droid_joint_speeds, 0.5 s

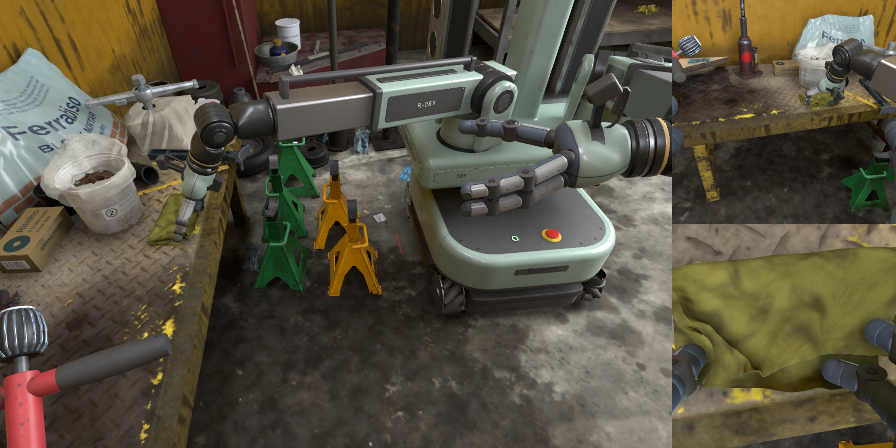R joints 69 96 178 -14 -72 120, 249 -838 467, -7 -47 -88, -99 12 1, 87, tips 0 -59 145, 12 58 146, -12 31 141. L joints -29 106 244 76 -81 19, 540 -369 760, -27 -95 -18, -96 28 0, 126, tips 0 75 145, 12 -74 147, -12 -74 147. Torso joints 106. Camera 916 -546 1024, -73 3 -68, 8 100 -4

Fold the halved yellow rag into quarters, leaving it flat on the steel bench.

[0.00, 0.00, 0.000, 0.00, 0.00, 0.00, 0.25, 0.000, 0.000, 0.000, 0.000, 0.000, 0.000, 0.000, 0.032, 0.002, 0.00, 0.00, 0.000, 0.00, 0.00, 0.00, 0.00, 0.000, 0.000, 0.000, 0.000, 0.000, 0.000, 0.000, 0.000, 0.000, 0.000]
